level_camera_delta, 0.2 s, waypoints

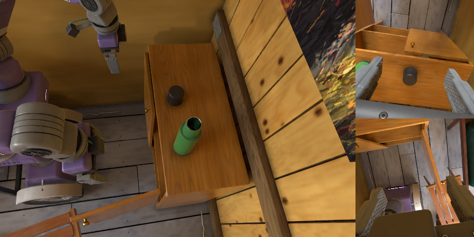R -113 592 149, 24 97 6, 18 1 -98, 94. L -113 630 484, 8 100 0, -11 1 99, 94. Camera 1772, 12 91 41, 99 -13 0

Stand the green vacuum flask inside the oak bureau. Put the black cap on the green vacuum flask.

R525532517504498481500 L528531505500503493500
